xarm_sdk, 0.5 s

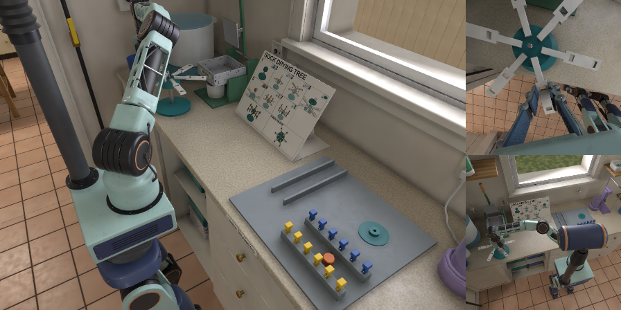R 296 581 184, 0 0 -100, 48 -88 0, 24. Base. Camera -55 -664 793, 39 67 -63, 86 -51 0
arm.set_servo_cartesian([295.6, 580.6, 183.7, -179.9, 0.0, 28.5])
arm.set_gripper_position(150)
base.move(0.0, 0.0, 0.0)

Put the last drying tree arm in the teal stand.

arm.set_servo_cartesian([295.5, 580.7, 178.7, -179.8, 0.0, 28.5])
arm.set_gripper_position(0)
